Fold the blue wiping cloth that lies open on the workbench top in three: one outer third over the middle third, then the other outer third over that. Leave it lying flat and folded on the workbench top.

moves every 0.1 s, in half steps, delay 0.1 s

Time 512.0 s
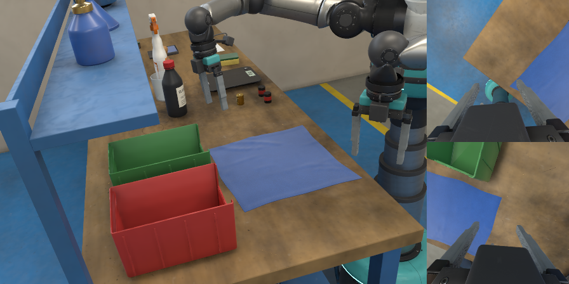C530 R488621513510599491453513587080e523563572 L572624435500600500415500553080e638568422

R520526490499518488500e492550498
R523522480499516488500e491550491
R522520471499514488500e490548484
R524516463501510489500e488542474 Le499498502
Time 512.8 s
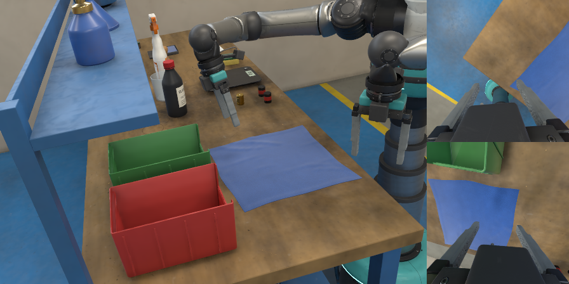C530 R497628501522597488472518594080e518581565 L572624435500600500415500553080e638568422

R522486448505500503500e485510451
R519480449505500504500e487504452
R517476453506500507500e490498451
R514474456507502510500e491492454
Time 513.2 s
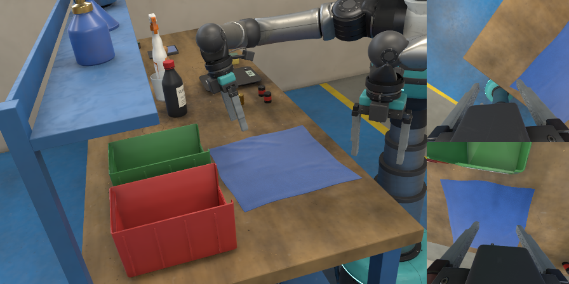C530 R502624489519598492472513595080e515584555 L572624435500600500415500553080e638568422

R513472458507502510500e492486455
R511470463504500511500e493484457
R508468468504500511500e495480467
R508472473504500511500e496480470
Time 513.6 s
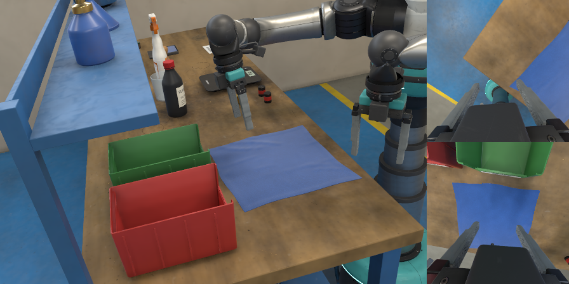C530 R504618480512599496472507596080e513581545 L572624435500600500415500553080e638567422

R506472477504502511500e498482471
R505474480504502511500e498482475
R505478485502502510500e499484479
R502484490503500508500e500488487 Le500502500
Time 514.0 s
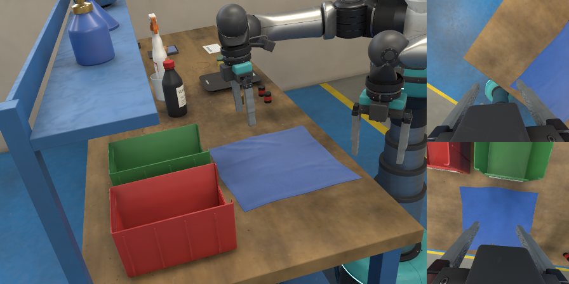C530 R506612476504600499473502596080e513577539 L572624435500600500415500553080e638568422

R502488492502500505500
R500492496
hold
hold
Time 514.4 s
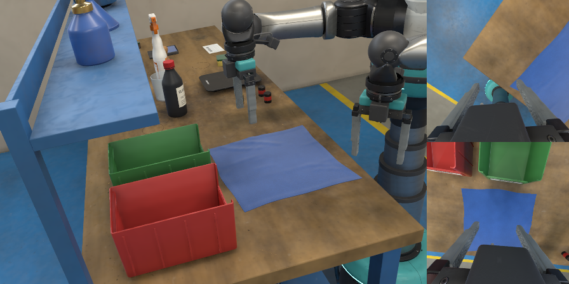C530 R506610474500600500473500596080e513575536 L572624435500600500415500553080e638568422

hold
R503506484500500500460e502494492 L495506506499506502460
R504514469499500502460e501490478 L490512513499512502460
R504518458499500502463e503494466 L488518516499518502460
R505522456 L484520519497520503500
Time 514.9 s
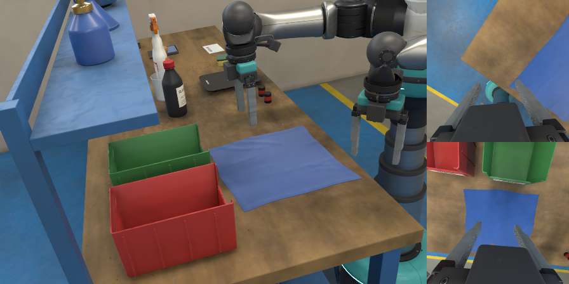C530 R506611471500600500473500596066e513574534 L571625436499600500418499557069e637568423

R507526452 L483522523496522503500
R506530450 L480522524498522504500
R505536452 L479526526498524504500
R506540454500500500500 L478526527496526505500
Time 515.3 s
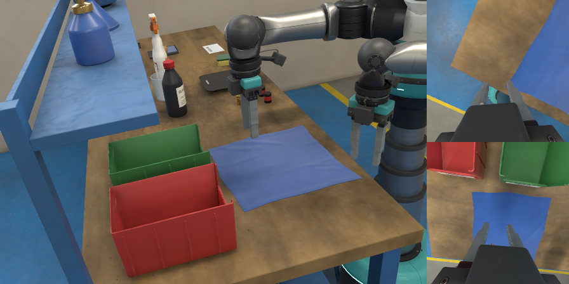C530 R507616461500600500473500596038e514575525 L567630441497600498427499569038e634571424

R506542459 L478526527496528505500
R505544460 L477526527497528505500
R504546467 L477526527498526504500
R506548474 L478526527496526503500
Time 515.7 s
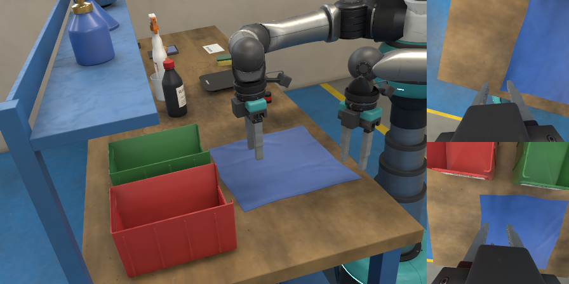C530 R508625451500600500473500596038e516579517 L562635447493600497443499582038e630574425

R505548480 L479526526496526505500
R504546482 L480524524497524505500
R504546486 L481522522498522504500
R502546490 L483520523498520504500
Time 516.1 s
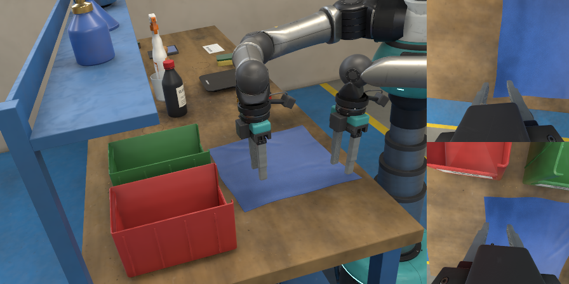C530 R509636447500600500473500596038e518583513 L557641452489599496460499591038e626577428

R501540494 L484516519498518504500
R503534495 L489514515499514502500
R502520496 L494508508499508502500
hold
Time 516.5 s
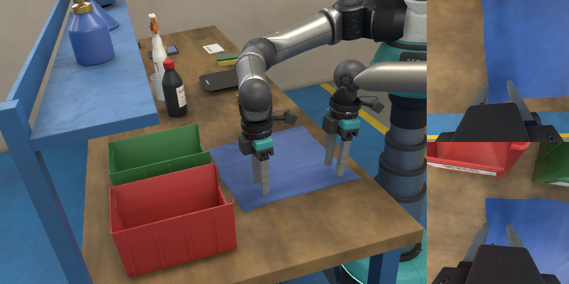C530 R510644445500600500473500596038e519587512 L554645457487599496472500596038e623579429

L500500500
hold
R500500500
R500508500e500496500 L500508500
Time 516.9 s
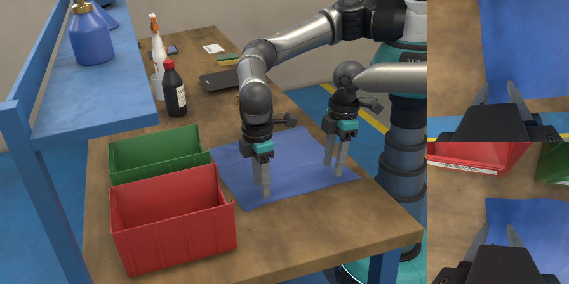C530 R510645445500600500473500596038e519587512 L554645457486599496473500596038e623580429

R500514500 L501516498
R500518500 L501518498
R502518501 L500516500
R500512500 L500510500
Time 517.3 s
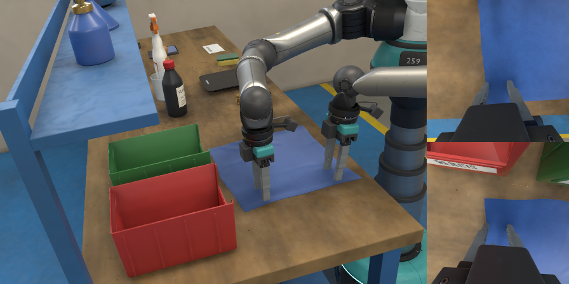C530 R510648445500600500473500596038e519587512 L554648457486599496473500596038e623581430

R500504500
hold
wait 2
R500502500 L500502500
R500506500 L500506500
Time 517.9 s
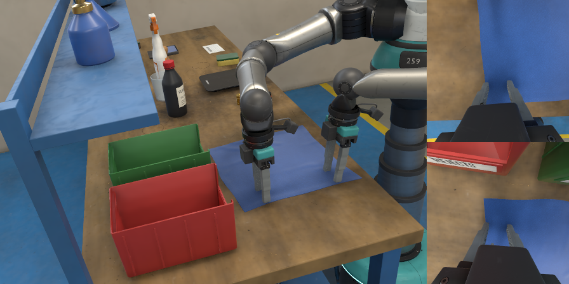C530 R510649445500600500473500596038e519588512 L554649457486599496473500596038e623581430

R500508500 L500508500
R500508500 L500508500
R500506500 L500506500
R500508500 L500508500
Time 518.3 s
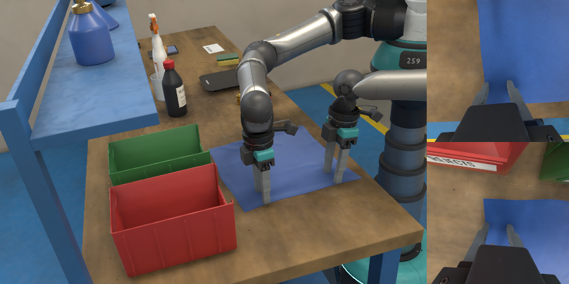C530 R510650445500600500473500596038e519589512 L554650457486599496473500596038e623582430

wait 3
R500508500501500498493 L500508500501500498492
hold
L499506502
hold
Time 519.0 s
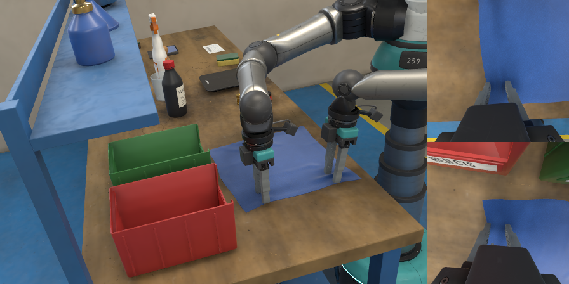C530 R510650445500600499473501596031e519589512 L554650457487599496473500596031e622582430

hold
hold
R499508502502500501494 L500506500500502500494
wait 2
L502508501
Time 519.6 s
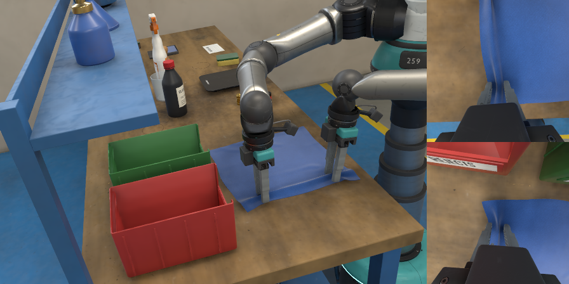C530 R510650445500600500473500596025e519589512 L554650457486599496474501597025e622582430

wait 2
R499508502500500500494 L502508501503500499494
hold
L501506503
hold
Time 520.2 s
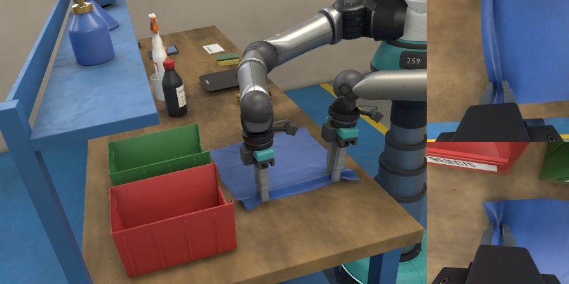C530 R510650444500600499473501596019e519589512 L554650457486599496474500597019e623582430

hold
hold
R501508503503500499492 L500508500500500500493
hold
R499508502
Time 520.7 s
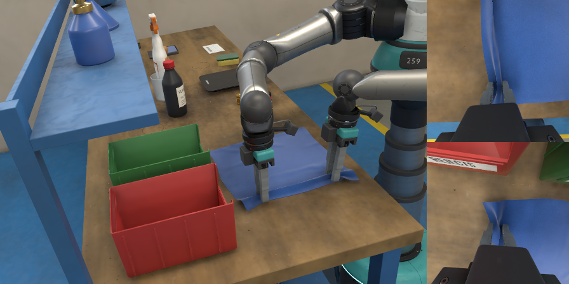C530 R510650445500600499474501596016e519589512 L554650457486599496474500597016e622582430

L501506503
hold
hold
R499508502500500500497 L501506503501500498496
R499508502500500500504
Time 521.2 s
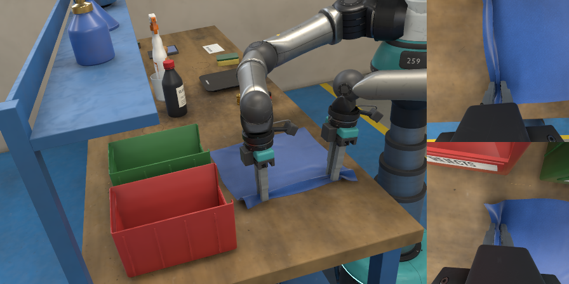C530 R510650444500600500473500596011e519589512 L554650457486599496474500597011e622582430

R498508504502500501509
L500508500
hold
hold
hold
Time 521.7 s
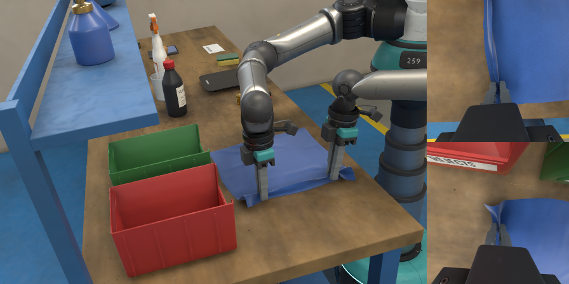C530 R510650445500600499473500596007e519589512 L554650457486599496474500597008e622582430

hold
R499508502501500498495
hold
L500506500
R499510502502500501500
hold
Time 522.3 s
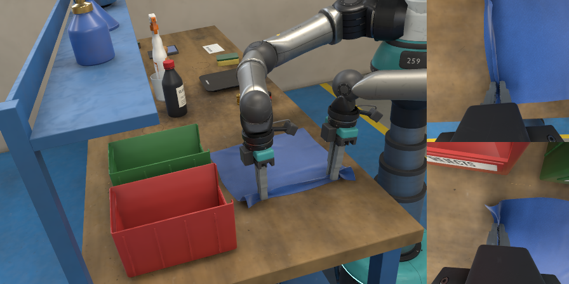C530 R510650445500600499473501596002e519589512 L554650457487599496474500597007e622582430

R499508502
L500508500
hold
hold
hold
hold
L502506501
hold
hold
L500508500
hold
hold
hold
hold
L502506501
hold
hold
L500508500
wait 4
L502506501
hold
hold
L500508500
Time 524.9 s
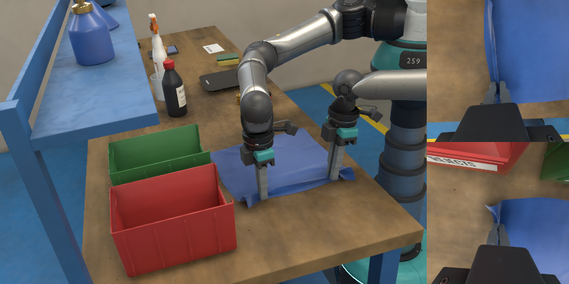C530 R510650445500600500474500596002e519589512 L554650457486599496474500597007e622582430

hold
hold
hold
R499510502
L502506501
R499508502
L500508500
hold
hold
hold
hold
L500506500
hold
hold
hold
L502508501
hold
hold
hold
hold
L500506500
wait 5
R500506500 L501504498
R500502496 L503500495
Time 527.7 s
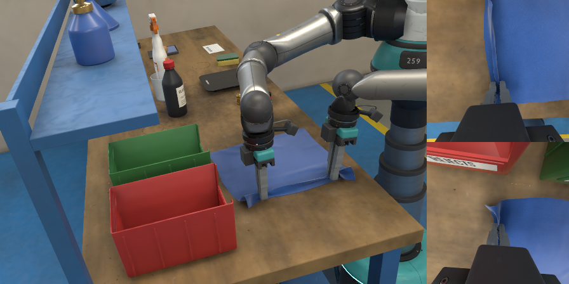C530 R510650445500600500473500596002e519589512 L554650457486599496474500597007e622582430

R502498492 L503494493
R502492490 L502490490
R502490492 L502490492
R501492494 L503492493
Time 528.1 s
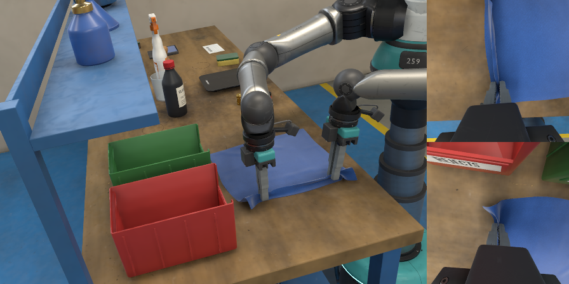C530 R510650443500600500473500596002e520589510 L554649455487599496474500597007e623581429

R502496496
R501498498
hold
hold
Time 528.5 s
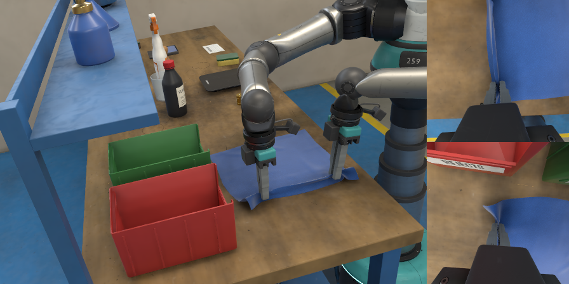C530 R511648442500600500473500596002e520588509 L555648454487599496474500597007e624581429

hold
R501500494 L501500494
R504502486 L504500486
R505502480 L507500479
R506502478 L506500477
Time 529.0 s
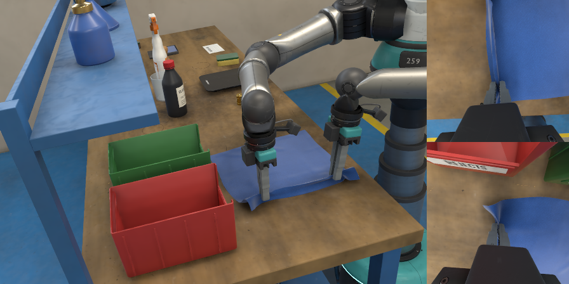C530 R511649441500600500474500596002e521588508 L555648453487599496474500597007e624581428

R506500477 L506502477
R506500477 L506502477
R506500477 L507502475
R506502477 L506502477
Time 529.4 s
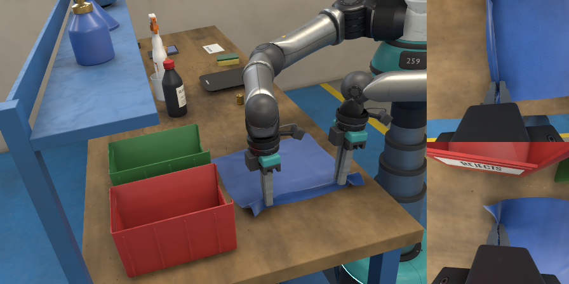C530 R512649436500600500473500596002e523588503 L556648448487599496474500597007e627581427

R505502480 L505500480
R503500484 L505500485
R502500490 L502500490
hold
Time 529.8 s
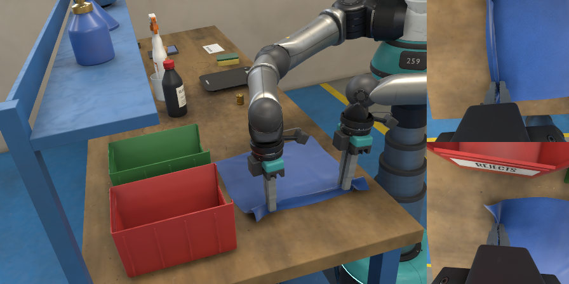C530 R513649432500600500473500596002e526588498 L557648444487599496474500597007e630581426

hold
hold
hold
R499492502 L500492504
R497482505498500499500 L498484508498500499500
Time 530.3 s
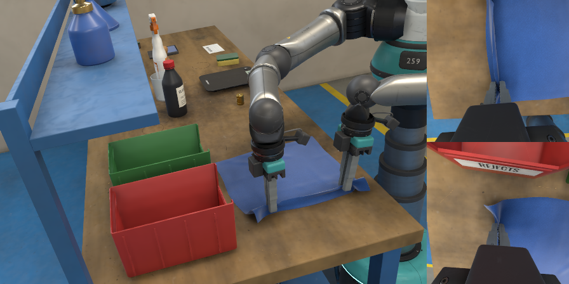C530 R514649431500600500473500596002e526588498 L558648443487599496474500597007e630581425

R498476508 L498478510
R497478512496500498500 L497478512496500498500
R497478512496500500500 L497480512495500497500
R496480514494500499500 L496482514494500499500
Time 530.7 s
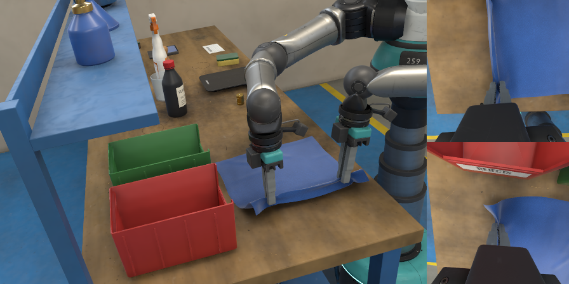C530 R513644433501600498473502596002e524586501 L557644446487599494474503596007e628578426

R495482515493500497500 L496482518494500499500
R494484517491500496500 L496484518490500498500
R493486519488500497500 L493486519488500497500
R494488522488500497500 L494488522488500497500
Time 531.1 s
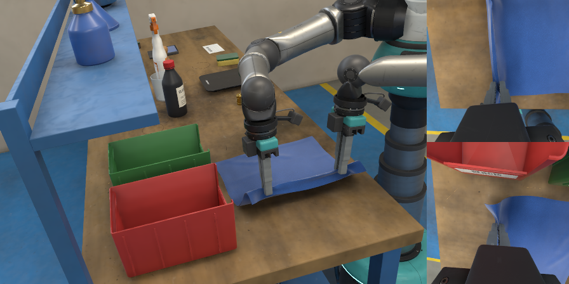C530 R512640437502600492474509596002e520586507 L556640449489599488474509596007e625575428

R494492523488500497500 L494492522488500497500
R494494523486500496500 L494496522486500496500
R494496523486500496500 L494496523487500494500
R493498525486500496500 L493498525486500496500
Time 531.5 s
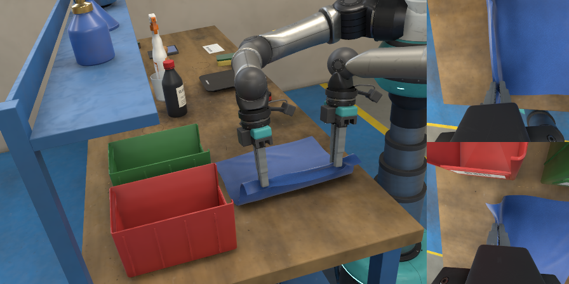C530 R511639441504599483474517595002e517587518 L555639453491597480474517595007e619572432

R494498523486500496500 L494498523486500496500
R494500523486500496500 L494500523486500496500
R494502523486500496500 L494502523486498496500
R494506523487500494500 L494506523486500496500
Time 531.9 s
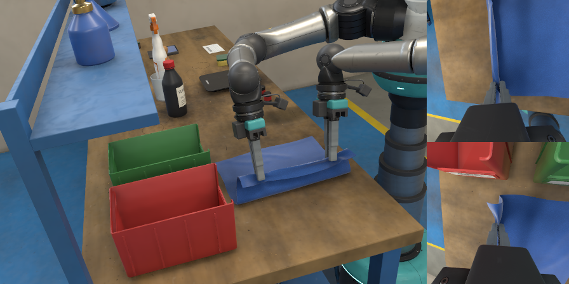C530 R510638446507596474475527593002e514588529 L554638458494595470475528593007e612571438

R494508522486500496500 L494508522486500496500
R493510519486500496500 L495510520488500497500
R494512517488500497500 L496512518488500497500
R495512515488500497500 L495512515488500497500
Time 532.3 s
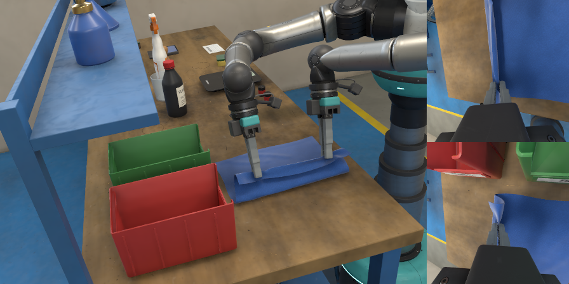C530 R508640452510592463476538589002e514588539 L552640464497591460476538589007e606571445

R496514514488500497500 L496514514490500498500
R497514512490498498500 L497516512490500498500
R498516510490500498500 L497516512492500498500
R498516510492500498500 L498516510492500498500
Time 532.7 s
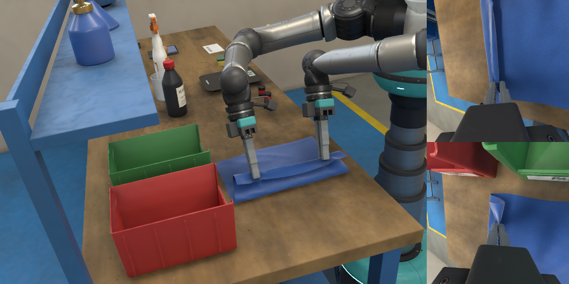C530 R507643454512589456476545586002e514589546 L551643466499588453476546586007e601572451

R498514508493500497500 L498514508495500497500
R497512505495500497500 L499512506495500497500
R496508503 L498508504
R499504502
